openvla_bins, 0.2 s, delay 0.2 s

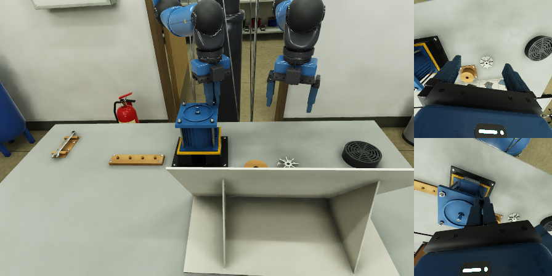R 16 -112 713, 6 78 63, 90 -32 31, 9. L 223 -94 661, 6 78 63, 92 20 -33, 94. Camera 525, -6 -78 -63

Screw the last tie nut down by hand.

129 128 128 130 157 152 18 128 128 128 128 128 128 255
